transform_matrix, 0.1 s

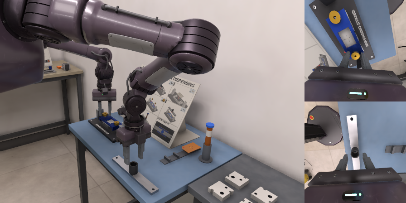R 309 -288 70, 1 0 -100, 91 -40 0, 46. L 579 36 61, 0 0 -100, -57 82 0, 33. Base. Camera -319 -656 565, 84 41 -36, 45 -89 4
right matrix: 0.404 0.915 0.007 0.309 0.915 -0.404 0.004 -0.288 0.006 0.005 -1.000 0.070; gripper: 0.046
left matrix: -0.824 -0.566 -0.003 0.579 -0.566 0.824 0.003 0.036 0.001 0.005 -1.000 0.061; gripper: 0.033
base: 0.000 0.000 0.000

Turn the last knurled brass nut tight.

left matrix: -0.462 -0.887 0.000 0.578 -0.887 0.462 0.009 0.036 -0.008 0.004 -1.000 0.061
base: 0.000 0.000 -0.001
